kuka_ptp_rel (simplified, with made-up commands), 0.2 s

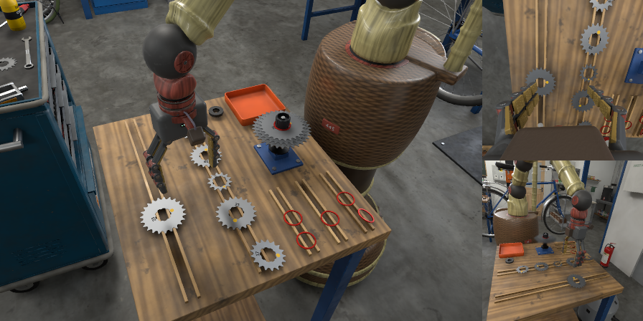R joints 4 32 25 73 0 51 100, 701 -45 105, -2 0 -100, -97 24 2, 108. Torso joints 255. Base. Camera 1000 391 668, -51 -48 -71, -71 71 3

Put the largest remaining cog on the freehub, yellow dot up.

PTP_REL {A1 0.28, A2 6.72, A3 -1.98, A4 -6.59, A5 0.11, A6 1.98, A7 3.24}
